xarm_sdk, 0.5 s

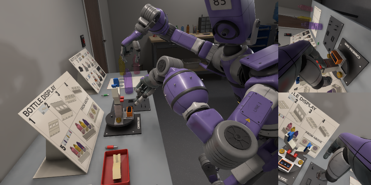R 534 -106 1152, 0 0 -100, 100 0 0, 22, tips 15 21 124, 15 73 125, 6 43 74, -10 40 66. L 518 69 1021, 68 7 -73, 0 100 9, 14, tips 15 -26 124, 15 -67 126, 7 -44 74, -10 -40 66. Base. Camera 504 721 1354, 0 -91 -41, -100 3 -7
right.set_servo_cartesian([533.9, -105.7, 1151.8, 180.0, 0.0, 89.8])
right.set_gripper_position(191)
right.move_thumb(15.1, 21.2, 124.5)
right.move_index(15.0, 72.7, 125.2)
right.move_middle(6.1, 42.9, 74.2)
right.move_ring(-10.0, 39.9, 65.7)
left.set_servo_cartesian([518.4, 69.4, 1021.3, 173.4, 42.3, 175.8])
left.set_gripper_position(127)
left.move_thumb(14.8, -26.2, 123.7)
left.move_index(15.2, -67.4, 125.7)
left.move_middle(6.5, -43.8, 74.1)
left.move_ring(-9.9, -40.1, 65.8)
base.move(0.0, 0.0, 0.0)

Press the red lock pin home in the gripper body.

right.set_servo_cartesian([533.8, -105.8, 1151.9, 180.0, 0.0, 89.7])
right.set_gripper_position(189)
right.move_thumb(15.1, 21.1, 124.6)
right.move_index(14.9, 72.5, 125.9)
right.move_middle(6.0, 43.1, 74.5)
right.move_ring(-10.0, 39.9, 65.8)
left.set_servo_cartesian([507.3, 118.8, 1031.9, 173.2, 42.1, 175.8])
left.set_gripper_position(121)
left.move_thumb(14.8, -26.2, 124.0)
left.move_index(15.0, -67.2, 126.5)
left.move_middle(6.5, -43.7, 73.4)
left.move_ring(-10.0, -40.1, 65.9)
base.move(-0.1, 0.0, 0.0)
